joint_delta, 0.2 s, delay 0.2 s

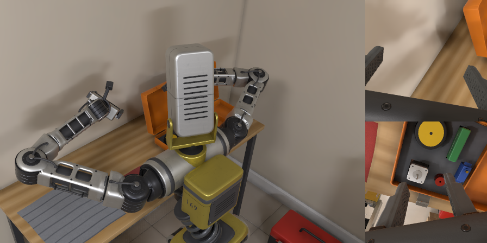R joints 119 69 -106 127 105 -93 22, 335 -264 166, 0 -1 -100, 57 -82 0, 48. L joints 109 44 -91 122 65 -45 19, 473 10 296, 62 -62 -47, -78 -43 -46, 110. Torso joints 325. Base. Camera -605 719 1208, 55 -57 -61, -69 -72 6

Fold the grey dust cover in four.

L501492493504566425555500 B500500500
